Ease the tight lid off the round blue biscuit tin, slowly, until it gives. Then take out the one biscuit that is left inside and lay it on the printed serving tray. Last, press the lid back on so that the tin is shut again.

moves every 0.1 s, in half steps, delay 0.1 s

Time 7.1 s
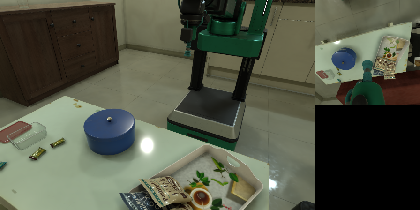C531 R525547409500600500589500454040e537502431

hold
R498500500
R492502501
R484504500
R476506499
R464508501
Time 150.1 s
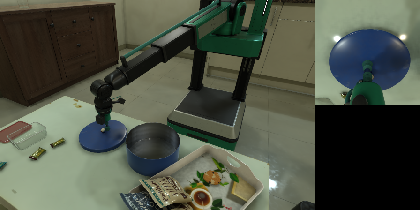C531 R447632415500600500589500454000e465576431

R500476500
R500470500
R500468500
R500462500
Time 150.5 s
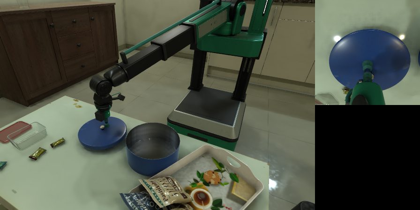C531 R447627415500600500589500454000e465572431

R500458500
R502454500
R504454499
R506450497
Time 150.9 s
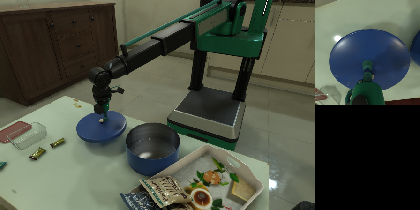C531 R447618415500600500589500454000e466564431

R509450495
R519450490
R528454486
R538466481
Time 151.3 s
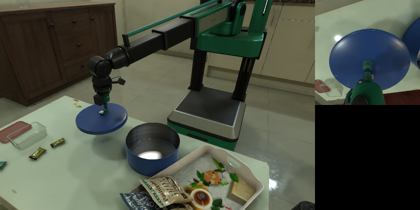C531 R450607414500600500589500454000e468554430

R547476476
R553484473
R553492473
R555496471
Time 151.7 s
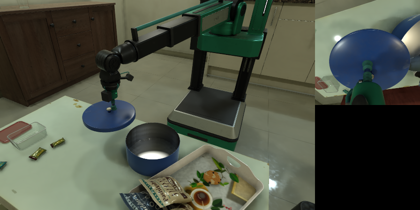C531 R460601409500600500589500454000e477549426

R555498471
R555502471
R555504473
R553504473
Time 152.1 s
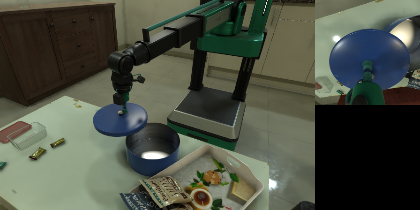C531 R472601403500600500589500454000e488549421

R551504473
R549504474
R547504476
R544506478
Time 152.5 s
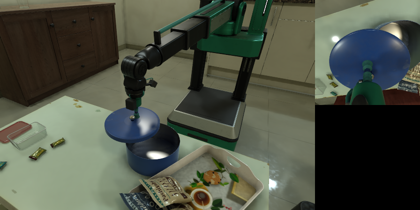C531 R483602397500600500589500454000e498550416

R542506479
R538506481
R534508484
R530508484
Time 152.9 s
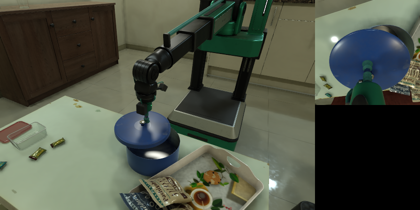C531 R492604392500600500589500454000e506551413

R528508484
R525510487
R519512492
R513512494
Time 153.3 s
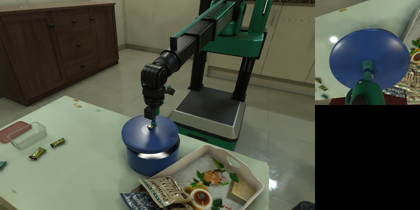C531 R499606389500600500589500454000e512553410

R507510495
R503508496
R502506498
hold
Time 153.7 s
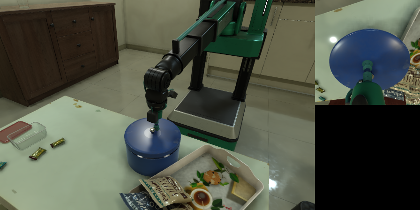C531 R501608388500600500589500454000e513555409

hold
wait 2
R502500500
R502502500
R500504500
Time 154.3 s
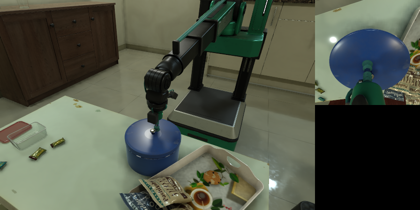C531 R501609388500600500589500454000e513555409

hold
R500502500
R500502500
R500502500
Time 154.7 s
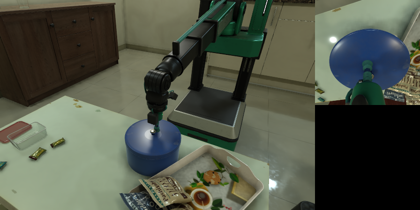C531 R501610388500600500589500454000e513556409

R500502500
R500504500
hold
R500502500
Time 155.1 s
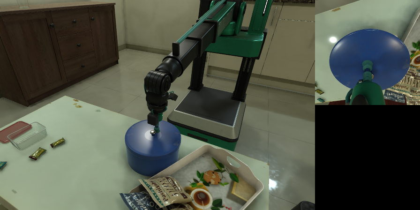C531 R501610388500600500589500454000e513557409

R500502500
R500504500
R500504500
R500504500
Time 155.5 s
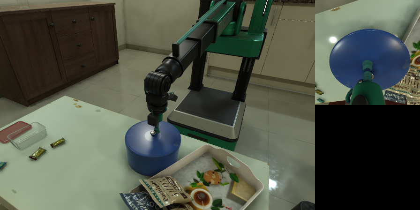C531 R501611388500600500589500454000e513557409

hold
R500502502
R500502502
hold
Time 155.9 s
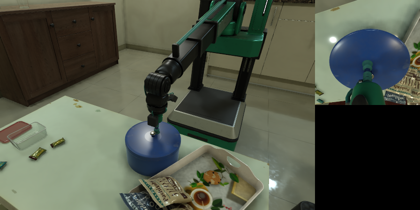C531 R501612388500600500589500454000e513558409

hold
R500502500
R500504500
R500504500
R502504500
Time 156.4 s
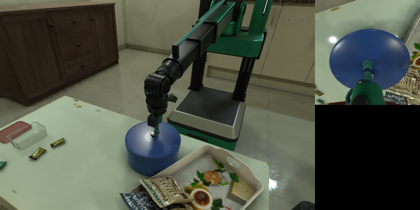C531 R501613388500600500589500454000e513559409

hold
R500502500
R500504500
R500506500
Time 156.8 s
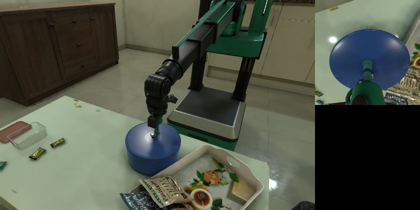C531 R501613388500600500589500454000e514559409

R500506500
R500508500
R500508500
R500510500
R500512500
R500514498
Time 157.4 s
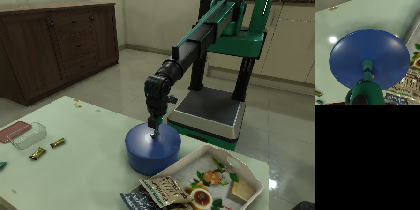C531 R501614388500600500589500454000e514560409

hold
R500516500
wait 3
R500514498
hold
hold
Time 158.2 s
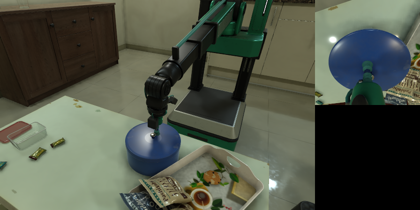C531 R501614388500600500589500454000e514561409

R500510498
R500506498
R500504498
R500500498
R498498500
hold
R496496501
R496496501
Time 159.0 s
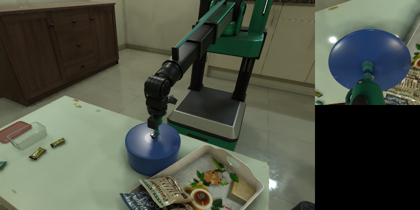C531 R501614388500600500589500454000e513560409

R496494502
R496494502
R496492502
R496492502
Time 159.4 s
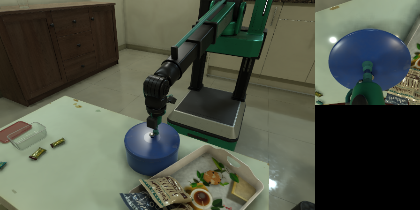C531 R500614388500600500589500454000e513560409

R496492502
R498492500
R498492500
R500492502
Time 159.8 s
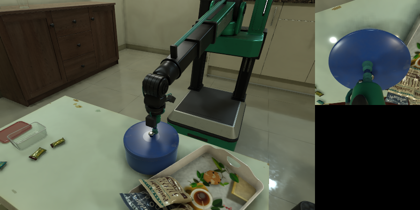C531 R499613389500600500589500454000e512559409

R500494502
R500496500
hold
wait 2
R496496502
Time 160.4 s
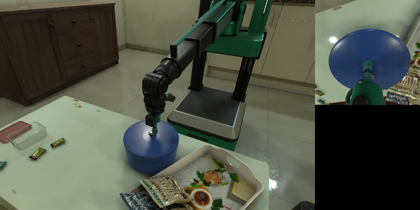C531 R499612389500600500589500454000e512559409

R494496503
R491496505
R489492505
R485492508
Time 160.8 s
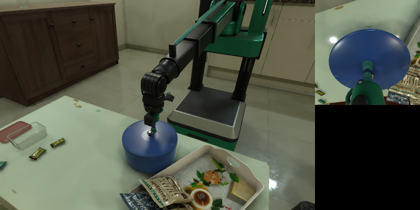C531 R498612389500600500589500454000e511558410

R483494510
R481494510
R479494511
R475496513
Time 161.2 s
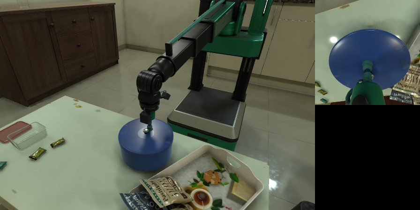C531 R494611391500600500589500454000e508558412

R474496515
R472494516498500502500
R470494516
R468494516
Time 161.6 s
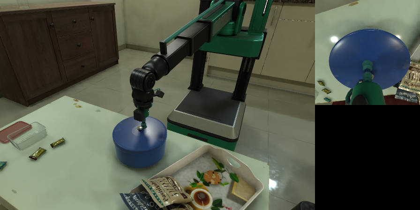C531 R488611395500600500589500454000e503557414

R466494516
R468494518
R468494518
R466496518
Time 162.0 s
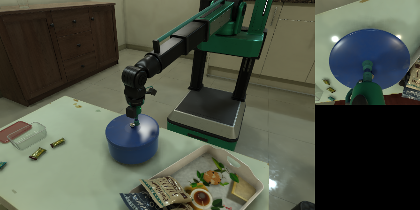C531 R481611399500600500589500454000e497557418

R464496519
R464496521
R466496518
R468496516
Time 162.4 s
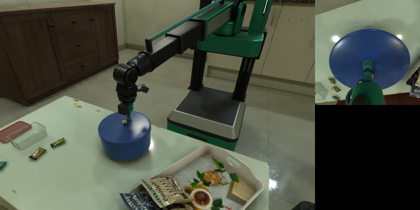C531 R473611403500600500589500454000e490557421

R466496518
R468498518
R472498516
R472500516
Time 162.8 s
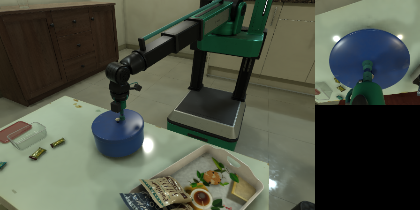C531 R466611407500600500589500454000e483557424

R472500516
R475500513
R477502511
R481504510
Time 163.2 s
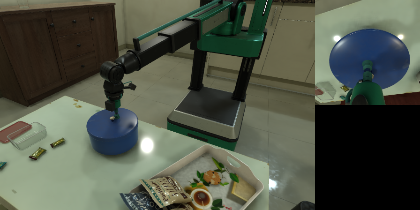C531 R460611410500600500589500454000e478558427

R485506508
R491508505
R494508503
R498508500
